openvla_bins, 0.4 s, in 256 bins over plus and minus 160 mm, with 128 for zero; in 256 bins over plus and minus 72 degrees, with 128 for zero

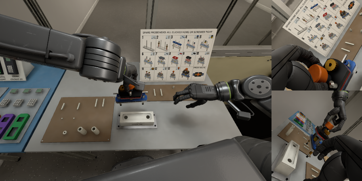R 181 51 422, -41 49 77, -89 -38 -24, 48, tips 13 9 104, 20 69 105, 5 70 105, -8 34 56, -18 32 50. L -22 -19 398, -1 59 81, -34 76 -56, 26, tips 12 -20 104, 21 -58 105, 5 -59 105, -8 -34 48, -17 -32 45. Base. Head -13 53. Camera 535, 0 -60 -80

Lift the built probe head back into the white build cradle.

128 128 128 128 128 128 151 128 128 128 128 128 128 128 128 128 128 128 128 128 128 128 142 154 123 128 130 129 34 128 128 128 128 128 128 128 128 128 128 128 128 128 128 128 128 128 128 128 128
